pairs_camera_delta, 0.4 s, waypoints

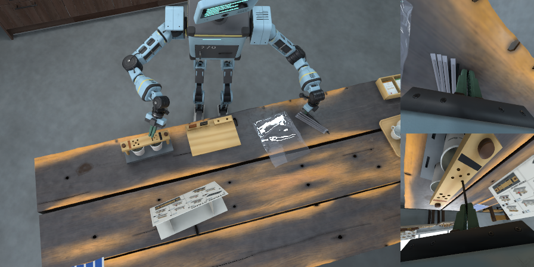R -279 8 1898, -32 86 41, 89 41 -17, 5. L 712 -146 2213, 0 40 92, 76 -60 26, 5. Base. Camera 2741, 0 -40 -92

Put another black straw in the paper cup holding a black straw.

R: position x=+0 y=+14 z=+34 rotation rx=-0.1 ry=+0.0 rz=+0.0 grip=+14 | L: position x=-19 y=-20 z=+8 grip=-5 | base forward=+0 left=+0 turn_left=+0.0
